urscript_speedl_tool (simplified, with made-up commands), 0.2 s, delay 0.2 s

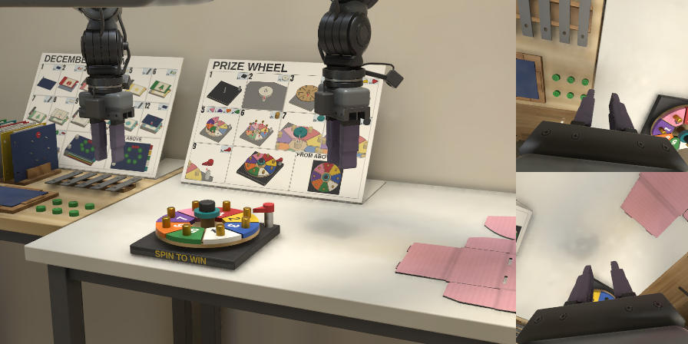R 139 276 1184, 0 100 0, 38 0 -93, 33. L -292 309 1371, 0 100 0, 91 0 -41, 29. Base. Camera 421, 0 24 97, 100 1 0

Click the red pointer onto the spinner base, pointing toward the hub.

right: speedl(in_tool([0.000, 0.000, 0.000, 0.00, 0.00, 0.00]), a=5)
right: rq_move(165)
left: speedl(in_tool([0.000, 0.000, 0.000, 0.00, 0.00, 0.00]), a=5)
left: rq_move(177)
set_base([0.000, 0.000, 0.00])
